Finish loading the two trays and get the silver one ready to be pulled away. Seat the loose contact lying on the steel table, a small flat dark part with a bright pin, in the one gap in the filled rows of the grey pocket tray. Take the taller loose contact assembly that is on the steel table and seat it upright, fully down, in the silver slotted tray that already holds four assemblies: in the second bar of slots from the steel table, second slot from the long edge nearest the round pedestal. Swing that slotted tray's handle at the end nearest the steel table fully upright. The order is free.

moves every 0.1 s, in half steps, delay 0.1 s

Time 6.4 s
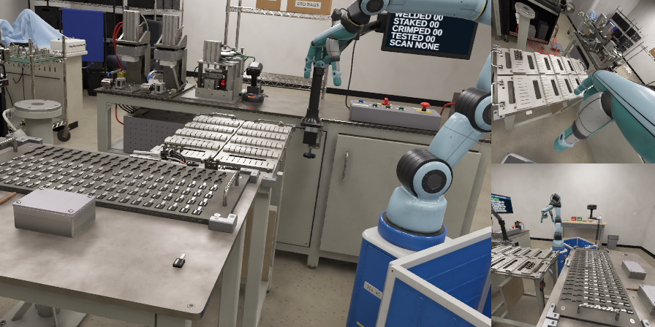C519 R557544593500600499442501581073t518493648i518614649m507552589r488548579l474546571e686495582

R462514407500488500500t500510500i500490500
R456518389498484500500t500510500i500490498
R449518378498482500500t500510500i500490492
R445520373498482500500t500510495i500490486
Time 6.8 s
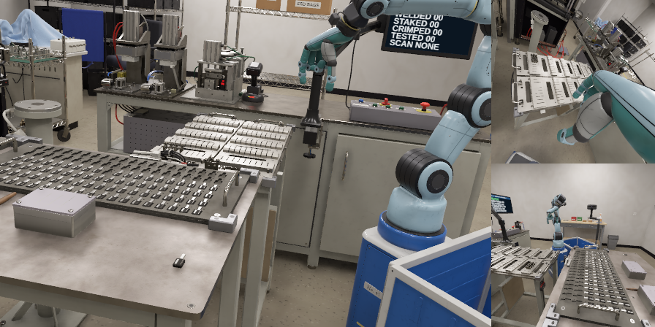C519 R550546577500600500435500576053t518506648i518600648m507552589r488548579l474546571e678492589

R443520373498482500500t500510488i501491484
R443518373498482500500t500509484i501491489
R444516371498482500500t501507486i502491495
R444516369498482500500t501508491i501490499
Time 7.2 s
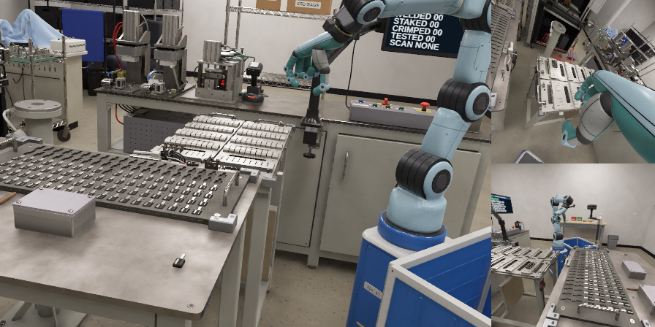C519 R541550555500600500428500569032t519520634i519587630m507552589r488548579l474546571e663489589

R444518369498482500500t501509496i501495500
R444520369496482500500t501510499i500496500
R444522369496482500500i500498500
R446524371496482502500t500498500
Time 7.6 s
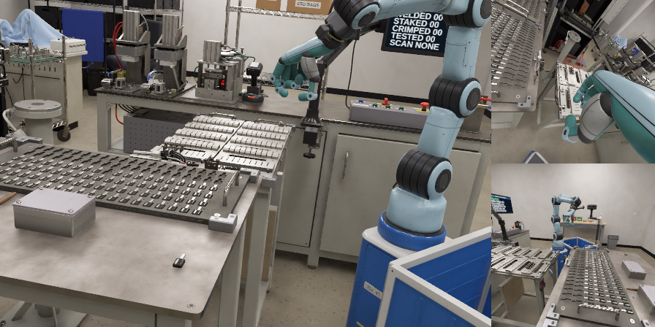C519 R531553533501600500421501561017t520531628i520579630m507552589r488548579l474546571e647487582

R447524374498482502500t500503498i501493497m500500498r500500498l501501498
R447522378498482502500t500499500i500499500m500499500r500499500l501500500
R447520380498482500500t501503500m500500501r500500501
R445520379498482500500r500500501
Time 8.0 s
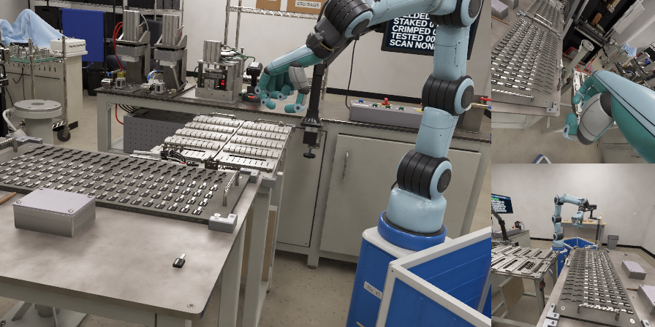C519 R522556512501600500415500553014t520532628i521576629m507551588r488547578l475546571e633487571

R445520377498482500500i500501500
R447518376498482502500
R447518374498482502500
R447518374498482502500
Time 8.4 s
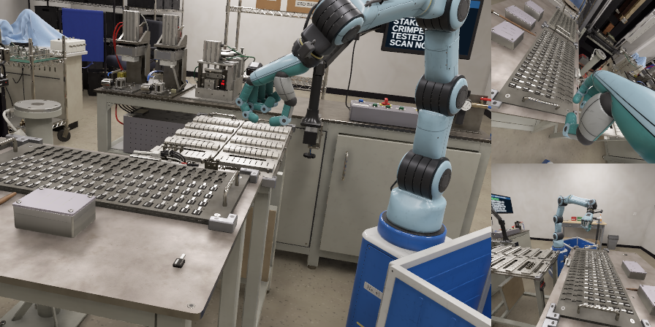C519 R513560491501600500410501544013t521534628i521578630m507552589r488548579l475546571e620490557

R445520373498482500500
R444520371498482500500
R441520373498482500500
R441518373498482502500
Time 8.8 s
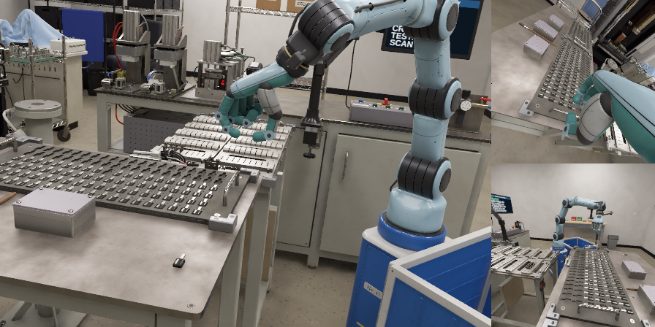C519 R503563469501600501406501534013t521534628i521578630m507552589r488548579l475546571e608496543

R441516373496482502500
R441518373498482502500
R443520373498482502500
R446522371498482502500
